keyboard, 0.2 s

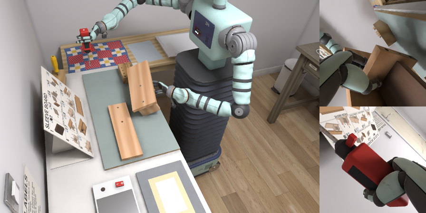R -388 679 1166, -97 12 -21, 20 -2 -98, 15, tips 11 28 101, 17 68 109, 2 43 101. L -21 891 1028, -98 14 -17, 19 15 -97, 11, tips 13 -33 104, 19 -56 105, 4 -56 105. Base. Camera 1867, 3 70 71, 100 -5 0

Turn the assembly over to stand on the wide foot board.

R> x15 L> d3 r7 s5 i5 j3 x11
